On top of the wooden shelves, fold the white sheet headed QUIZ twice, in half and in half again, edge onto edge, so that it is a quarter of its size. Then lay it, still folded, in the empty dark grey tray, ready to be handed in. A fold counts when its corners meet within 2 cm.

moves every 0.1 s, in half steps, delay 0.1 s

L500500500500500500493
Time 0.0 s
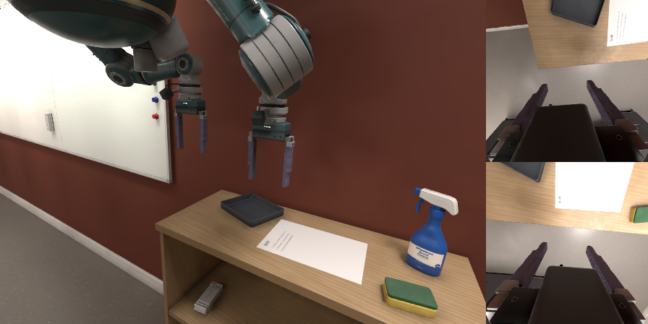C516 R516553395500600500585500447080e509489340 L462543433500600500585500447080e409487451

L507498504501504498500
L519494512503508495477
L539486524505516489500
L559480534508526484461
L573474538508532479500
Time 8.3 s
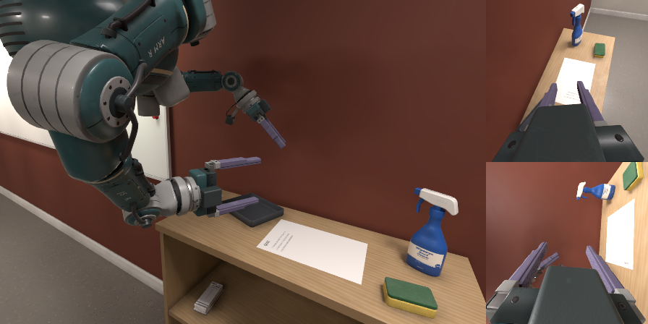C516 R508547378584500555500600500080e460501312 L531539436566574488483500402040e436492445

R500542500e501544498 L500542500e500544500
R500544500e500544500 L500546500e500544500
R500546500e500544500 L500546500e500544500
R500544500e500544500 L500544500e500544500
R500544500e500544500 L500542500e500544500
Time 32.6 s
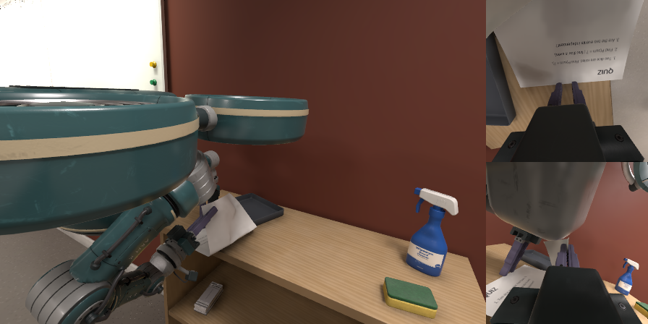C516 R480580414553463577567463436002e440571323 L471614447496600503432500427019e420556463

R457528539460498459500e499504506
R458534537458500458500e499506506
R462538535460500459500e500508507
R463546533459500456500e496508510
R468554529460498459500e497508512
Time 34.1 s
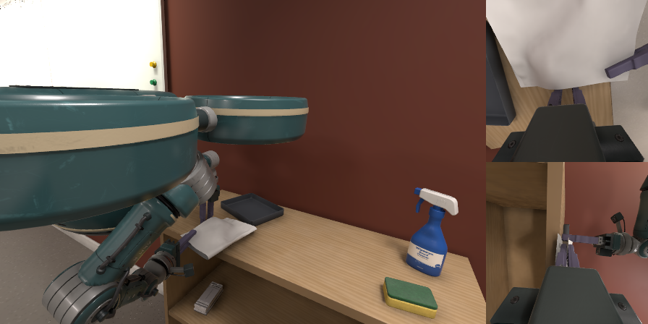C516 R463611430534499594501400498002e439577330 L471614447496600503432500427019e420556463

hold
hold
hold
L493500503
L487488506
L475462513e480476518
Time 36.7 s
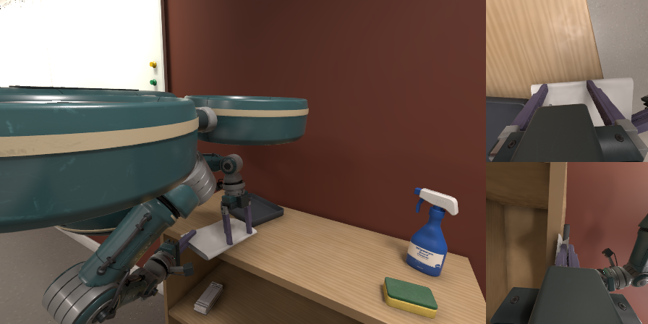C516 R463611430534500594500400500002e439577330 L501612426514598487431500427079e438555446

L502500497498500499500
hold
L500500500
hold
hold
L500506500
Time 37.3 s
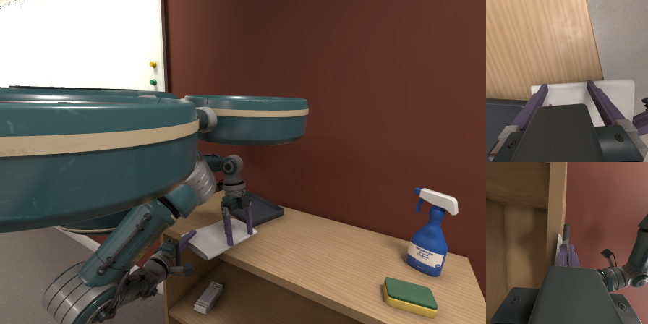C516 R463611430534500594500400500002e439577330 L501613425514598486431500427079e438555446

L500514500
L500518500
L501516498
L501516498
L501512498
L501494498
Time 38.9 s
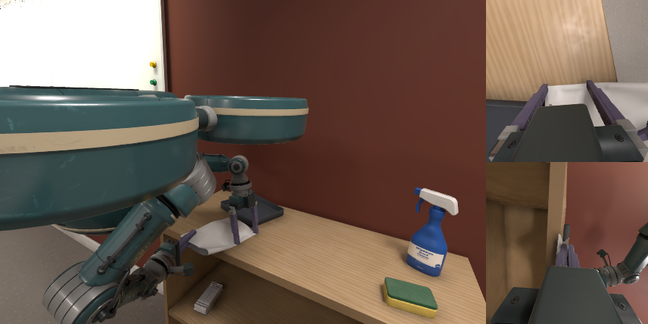C516 R463611430534500594500400500002e439577330 L506614429515598486431500428079e442553440

L498474496
L488464485e490486524
L475470473
L460490459
L456506454
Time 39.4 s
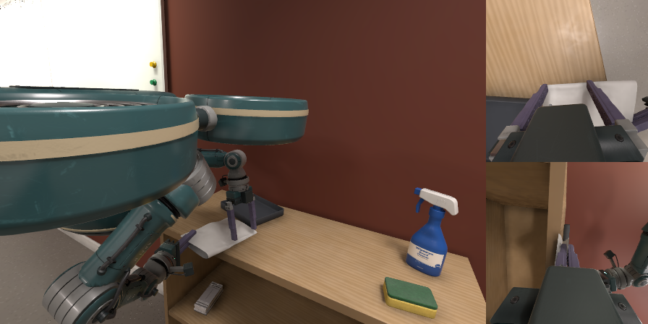C516 R463611430534500594500400500002e439577330 L503608426515598487431501427079e440552444

L467522466
L483532482
L496534495
L498530499
L501520498
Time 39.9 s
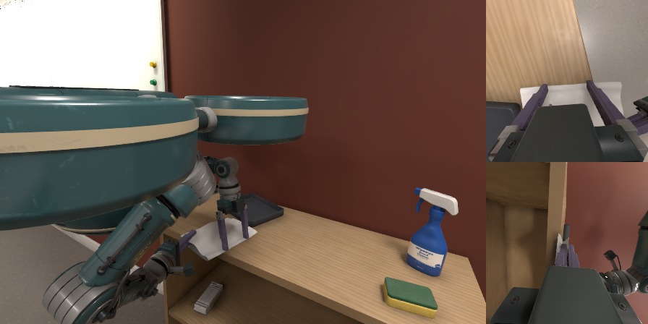C516 R463611430534500594500400500002e439577330 L498614421515598486431500428079e436557447

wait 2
R498506499
hold
L501508498
L501486498
L497466505497504498490
L488460519493514493490
L479470538487522490471
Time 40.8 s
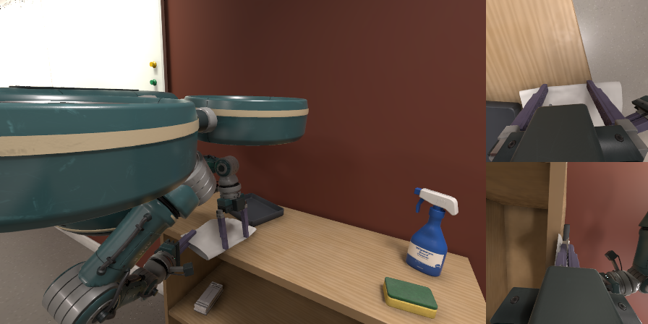C516 R463611430534500594500400500002e439577330 L497611421515598485431500428079e436556448

L469482549484530488500
L466492554482532487500
L465504556482534487500
L471516550483530489500
L478530536488524493500
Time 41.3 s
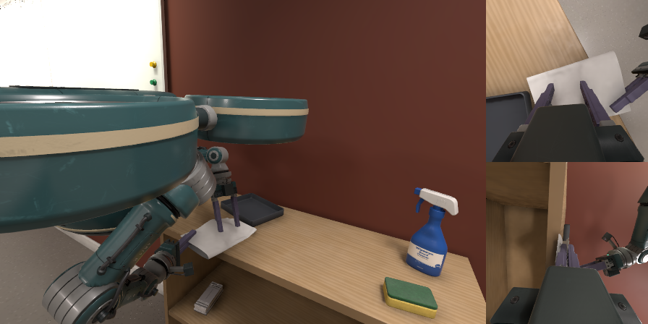C516 R463611430534500594500400500002e439577330 L490607433519593468414500448050e423559460

L486538522493514496500
L492536509
L498526503
hold
R498506499500500500510
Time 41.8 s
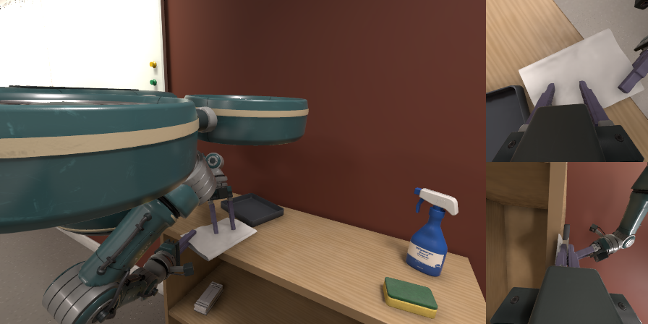C516 R463611430534500594500400500002e439577330 L488613437519590461410500456050e421561460

R498506499500500500504
R498504499499500502506
R498502499
R498500499499498502507
R499498497
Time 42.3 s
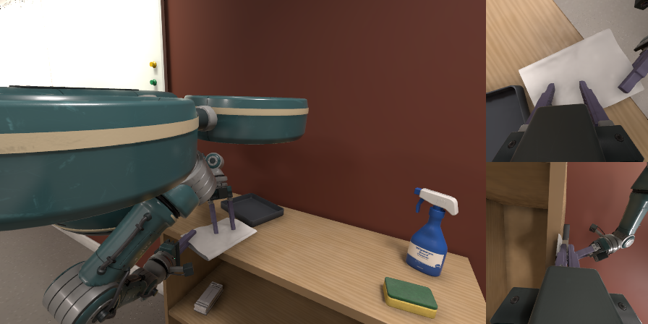C516 R463611430535500594500400500002e439577330 L488613437519590461410500456050e421561460

R499500497497500501505
R499498497
R498500496499500502509
R496498491
R492504479497500501513
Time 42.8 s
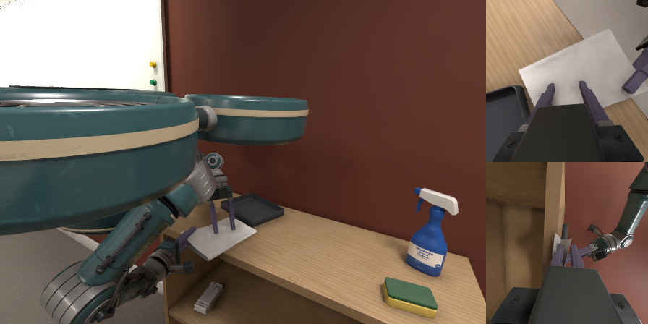C516 R463609430534499594499400499017e439576329 L488613437519590461410500456050e421561460

R482504453497500501500
R470510427496498502512
R467512413
R471502418499500502503e515464457 L497510498502500501500
R477500434e531482461
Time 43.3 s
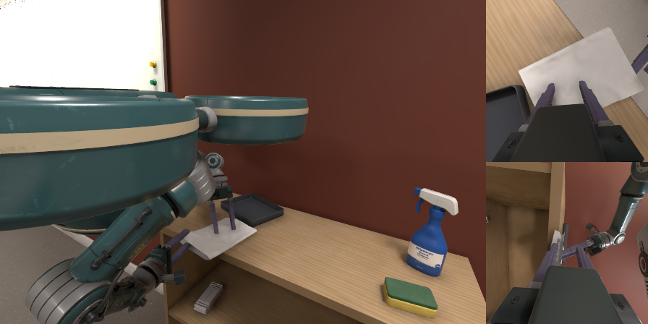C516 R459609419534500594500400500037e439570323 L488613437519590461410500456050e421561460

R482500449502502504500e539494468 L497510498502498501500
R493500465504502512500e529500480 L493510493502492501500
R503500476509506527506e517498487 L487510487502484501500
R510502473516508543500 L481512481502474504500
R509502470518508547500 L479512480502472504500e470504514
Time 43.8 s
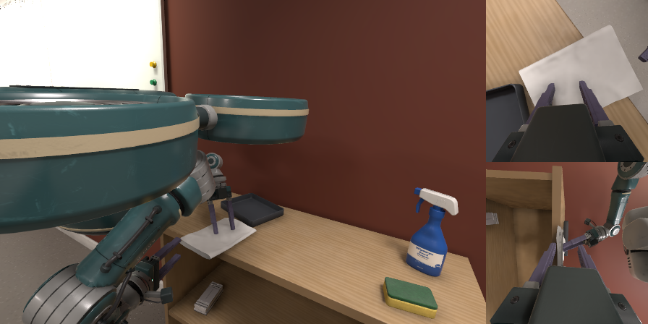C516 R456609407536500593512401496046e447568315 L487613437522591463413501450050e418563461

R506502478512506531500e519504493 L483510485e480486518
Re509504496 Le492472516
L494510494502498501500e500466514
R499500497504502505504 L493510496502496501500e502464513
R505500484513504525500e526512495 L489510491501484503500
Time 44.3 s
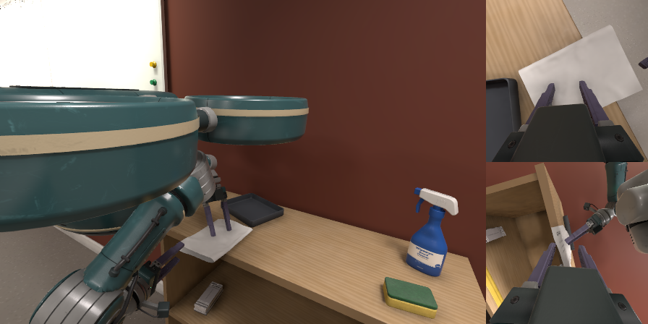C516 R458610404539501592529405488046e449568314 L485613435525591467419501441050e415556465

R512500472523508547500e551520489 L484510488501470503500
R518502464527510559500e565526491 L482510484502462504500
R518504464528512562500e563528497 L482510487502460504500
R517504466529512560500e556526501 L486510489502462504500
R520504468531512559500e542520505 L487510490502462504500
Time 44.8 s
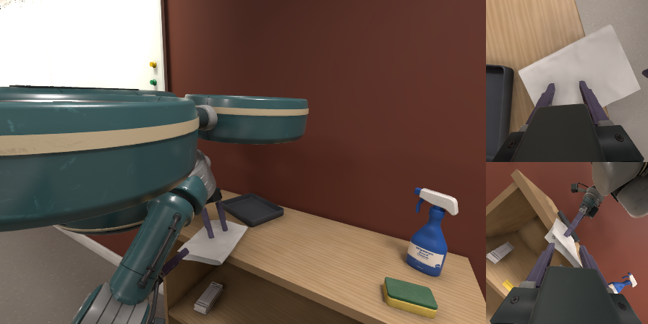C516 R461610398545500589558424471050e460572312 L483613433530592474434500425050e412555467

R521504470533512556500e526512504 L490510489501462506500
R523504474535512557500e517508503 L492510490501462506500
R525502475535512557500e515508502 L495510490501460506500
R525502478536512555500 L498510487501460506500
R527502479536512555500 L501510487501460506500
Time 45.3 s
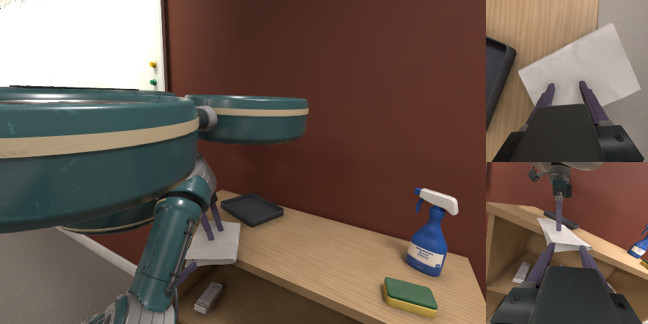C516 R467611391554500584582477447050e468576313 L481613432534593487464500407050e413555466

R529502480538512556500 L504510486501460506500
R531502484539512555500 L507510481501462506500
R532502487542512554500 L511510479500462504500
R532502489543512552500 L515510479500460504500
R536502492543512552500 L516510477500460504500
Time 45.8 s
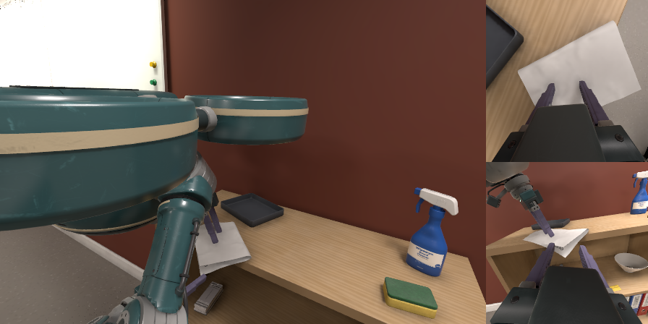C516 R474611387563499578574533441050e472577314 L483613429533594499495500400050e420557462

R537502493544512551500 L516510477500460504500
R538502495545512549500 L514510478500460504500
R537502497547512550500 L513510480500460504500
R538502500548512548500 L510510480498462503500
R542502500549512547500 L510510480498460503500e531504470
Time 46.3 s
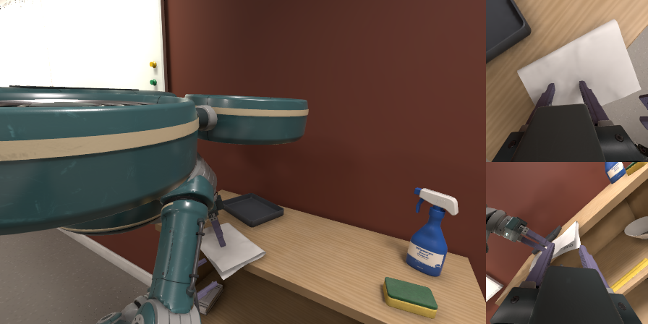C516 R482612386570499572548575455050e475579315 L486614425529595508525500403050e427558456

R544502501547512546500 L509510482498460503500e531494472
R541502502548512544500 L507510481498460503500
R538502503547512541500 L504510482498464503500
R531502503538508533500 L502510485498470503500
R521502501526506523500 L503510488499480502500
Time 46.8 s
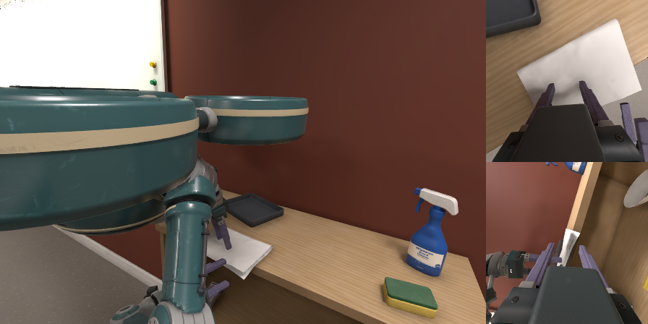C516 R492612387577499564511599489050e480581317 L488614421523596515554500416050e434558450

R510502499
R503500499505502503500 L500510496500496500500
hold
hold
hold
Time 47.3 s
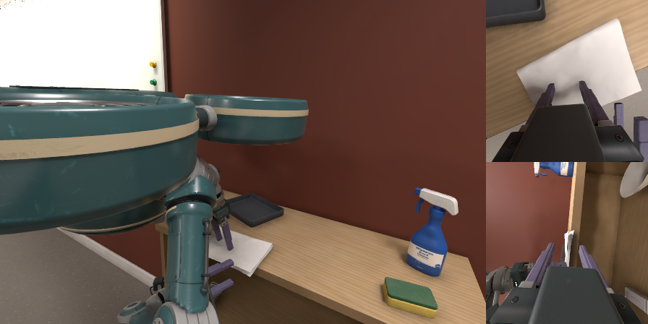C516 R495612388579499562500600501050e481582318 L489614420521596516561500421050e435558448

hold
hold
R499500497
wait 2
R503500499
R519500507499496502500
R535502515499494502500
R543502522499494502500
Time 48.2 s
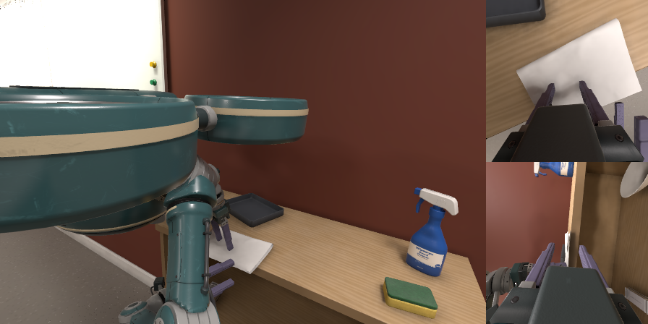C516 R496612388578500562500600501050e482581318 L489614420521596516561500421050e435558448

R538502526499498502497
R534500528
R531502526498500499500
R521504515498500499488
R508508505500500500460
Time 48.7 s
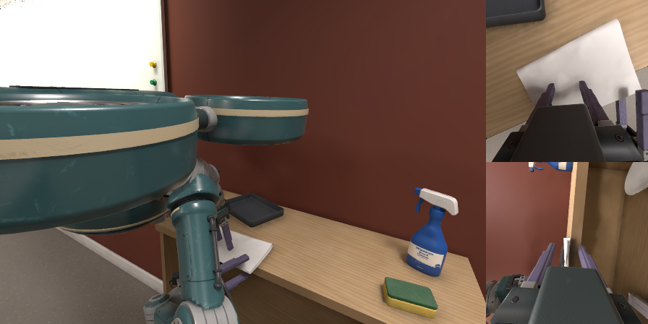C516 R506612395577500564500600500047e488581320 L489614420521596516561500421050e435558448

R500508500500500500462
R498508499
hold
hold
hold
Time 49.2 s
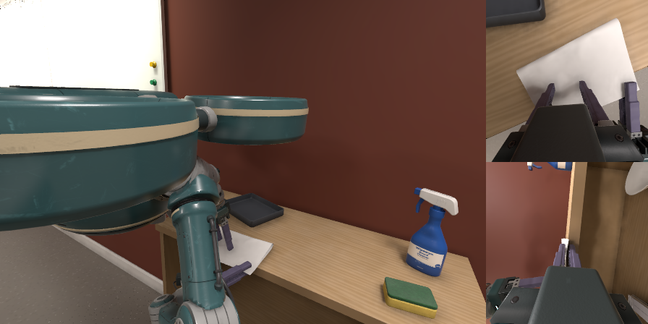C516 R507614396577500564500600500003e488582321 L489614420521596516561500421050e435558448

hold
L499512497
R501502498e502496504 Le499500497
Re500490507 Le498496496
Re496486510 Le499492494
R499500497e493486507 Le498490496
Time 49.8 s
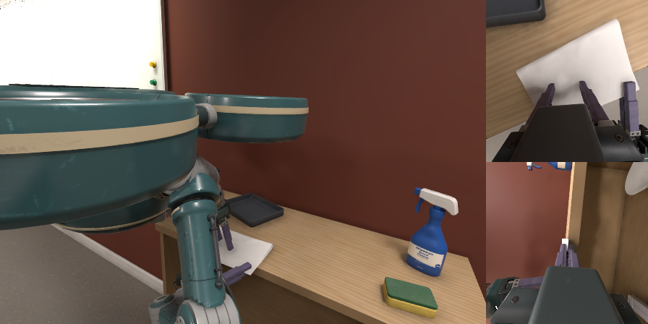C516 R507614396577500564500600500002e488581322 L489614420521596516561500421050e435557447

Re495488504 L499510497
hold
hold
hold
hold
L499496497
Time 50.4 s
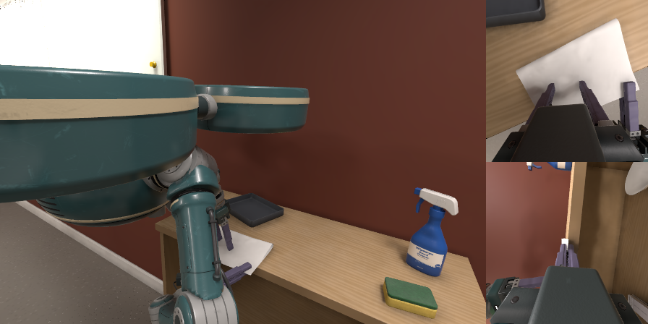C516 R507614395577500564500600500002e487579322 L489614420521596516561500421050e435555447

L500482500500500500492
L508476517499510497500
L515480537499522494485
L517488548501532491500
L510492544502536489491
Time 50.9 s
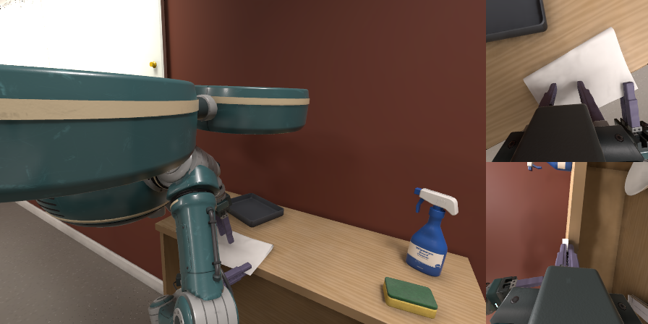C516 R507614395577500564500600500002e487579322 L491610424524596514553499415037e433554450

L502496532500538488500
L494498522500538488500
L489500514500538488500
L485500512502540489497
L485502512501540491500
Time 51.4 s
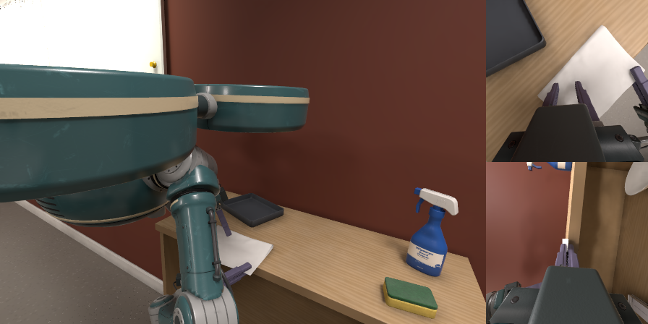C516 R507614395577500564500600500002e487579322 L490609431538593503520495402030e421553461

L485502512501538491500
L485502512499538490500
L484500511500540488497
L484500511500540488500
L484500511502540489500
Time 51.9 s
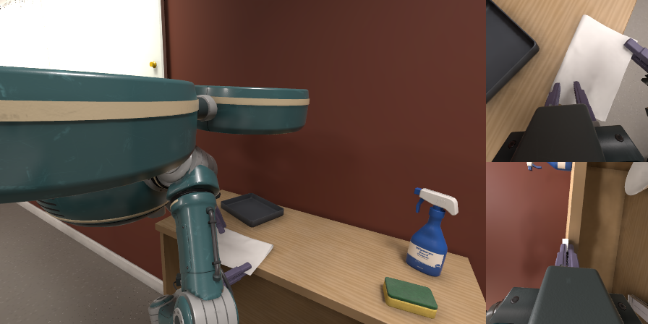C516 R507614395577500564500600500002e487579322 L486609434545589490487496401027e410553467

L485502512502538489500
L485502512502538489495
L484502511499540490500
L484504511499538490500
L489514507500528493500
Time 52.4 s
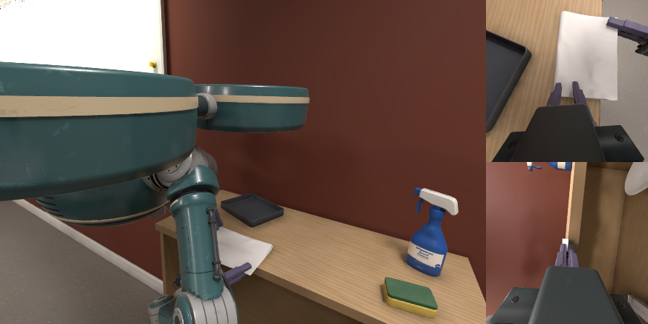C516 R507614395577500564500600500002e487579322 L482610436547585477458498409022e403552469

L493528503500516496500e493504500
R500500500 L497532501e499508497
L499526502500502500497
L496520502502500501496
L499520502501500503508
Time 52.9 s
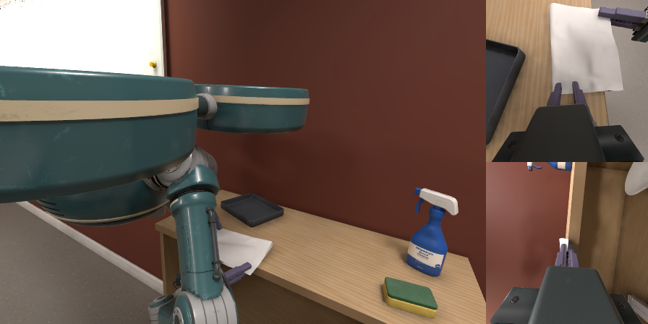C516 R507614395577500564500600500002e487579322 L481613437547583471449500414021e401553469

L499520502502498504500
hold
hold
hold
hold
L497520501
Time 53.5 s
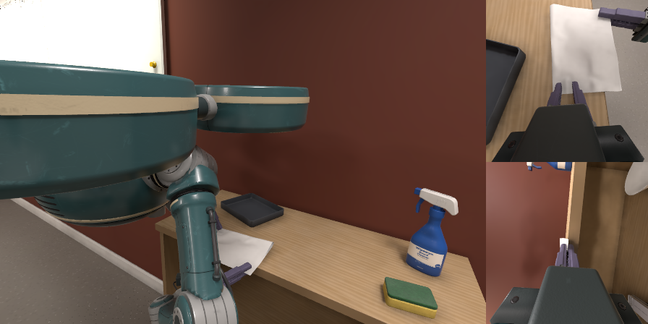C516 R507614395577500564500600500002e487579322 L482613437547583472449500414020e401553469

L497520501502500504490
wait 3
R500494500495500492500
R498486499491500485500 L496520500501500503505
R497482498488500481500
R498488496492500486500
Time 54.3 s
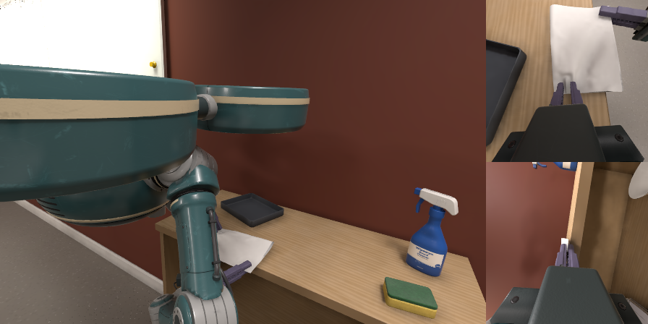C516 R507612396577497564508600495002e487579322 L482613438548583471449500414013e400553469

R499496497 L494520499
hold
hold
L499500497500500500500
hold
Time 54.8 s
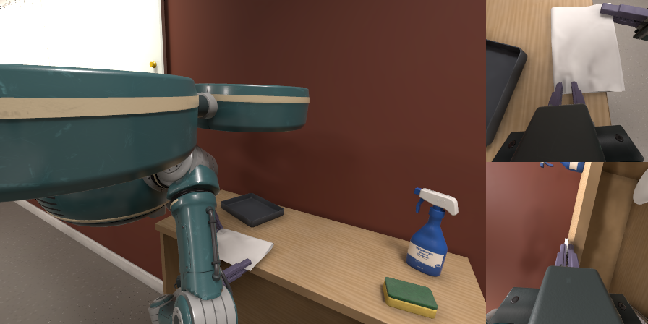C516 R507612396577496564511599494002e487579322 L482613438548583472449500414018e400553469

L499502497
hold
hold
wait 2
R500500500498500499500
R499494502495500492500 L500506500
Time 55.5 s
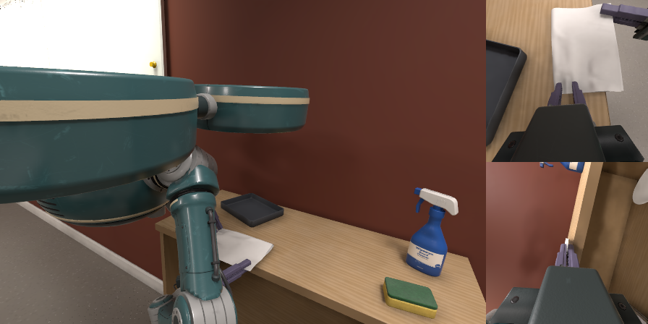C516 R507611395577496564511599493002e487579322 L482613438548583471449500414020e400553469

R496486502492500483500 L500508500
R495474504483500471500
R492466505474500458500
R489462507471500452500
R485460509471500449500
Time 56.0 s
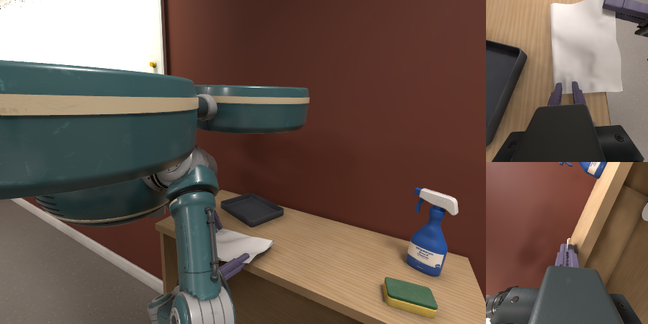C516 R505605397574487566536591478002e486579322 L482613438549582471449500414020e400553469

R482462514471500449500 L501508503
R481464516471498449500
R478468520469498448500 L504508505
R477470521469500448500 L503508507
R476472523471500449500 L504508509
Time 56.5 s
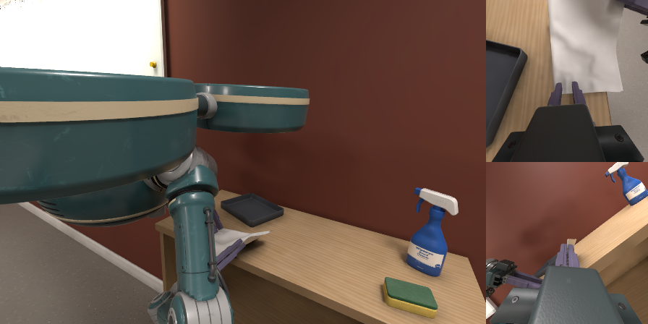C516 R501598400566475571566563460002e486579321 L482613438549582471448500414020e400553469

R474476526471500449500e505502503 L504508509
R473480528471498449500 L505508510
R473482528471500449500 L504508512
R473486528471500449500 L506508513
R472488530471500449500 L504508512
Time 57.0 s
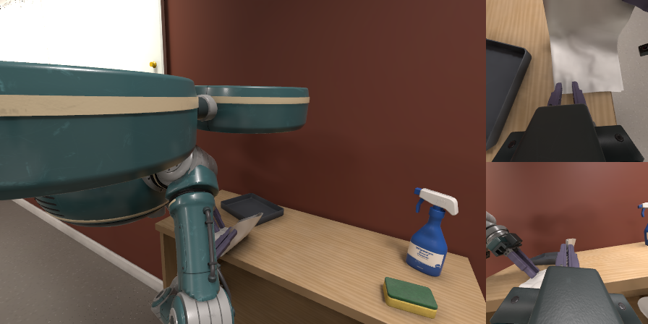C516 R494592407553467578585514449002e486579322 L484613440549582471448500414020e401553469

R471492531471498449500 L504508512
R472496530469500451500 L504508512
R473500528469500451500 L504508512
R470502529468500449500 L504508512
R470506529469500448500 L503508511
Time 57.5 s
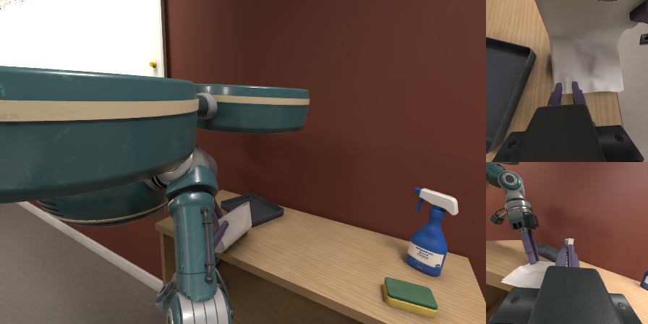C516 R487591415539469587580465452002e485579321 L485613443549582471448500414020e402553469

R471512527471500449500e497502501 L504508509
R471520524471500449500e496502502 L502508508
R471524524469498451500 L503508507
R473528521470500451500 L501508506
R474532519469500451500
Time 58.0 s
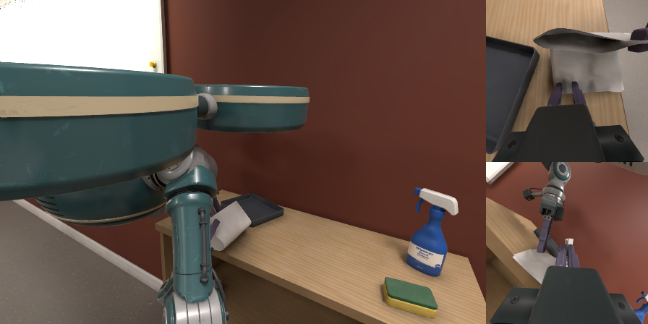C516 R481596421527478594556424466002e483579321 L486613444549582471448500414020e403553469

R474536515470500451500
R477540514469498451500
R482544510469500451500
R486546508471500452500
R488544504474500458500
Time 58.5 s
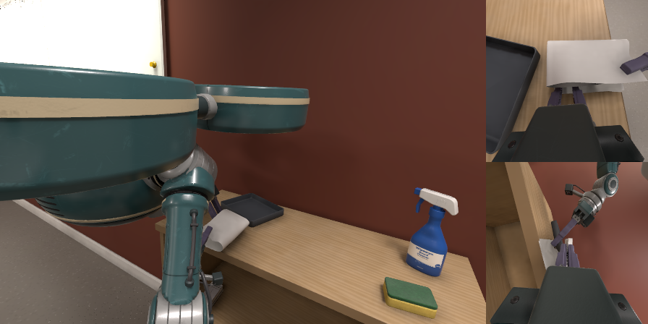C516 R476604424522491597523404486002e478579321 L486613444549582471448500414020e403553469

R492536505479500466500
R496526502486500477500
R497518501491500485500
hold
hold
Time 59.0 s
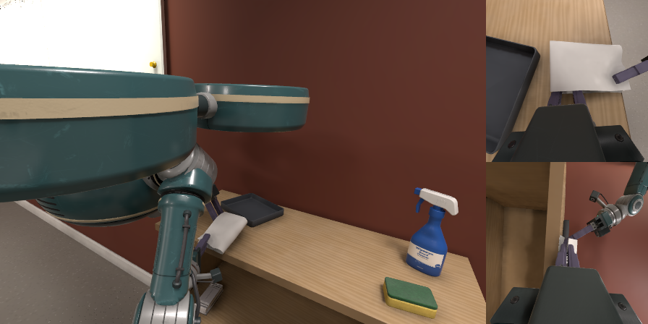C516 R475610425521499598500400499002e472580321 L486613444549582471448500414020e403553469

R498508499497498501500
hold
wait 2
L495500504
L490490508
L480466513
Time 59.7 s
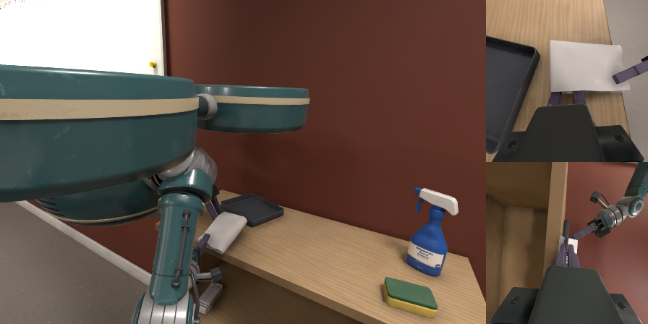C516 R475610425521499598499400499002e473580321 L486613444549582471448500414020e403553469

L471442520502500501511
L468428520503500507500
L474428515506500513521
L488442504511500523500
L500460500517500529529
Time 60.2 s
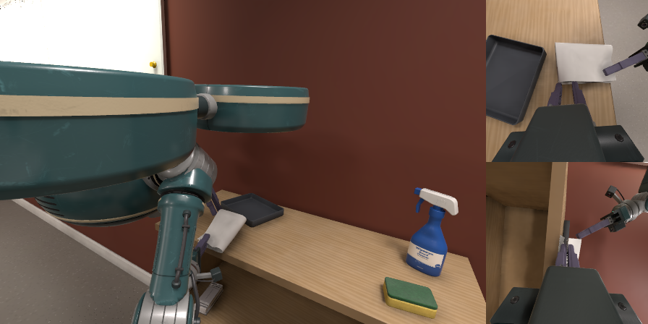C516 R475610425520499598499400500002e473580321 L480599448544586474449500414027e400543472

L507472497519500533500e576442488
Re506502501 L509476494519500533522
L522484480515500528500
L538492462512500522500
L555512442
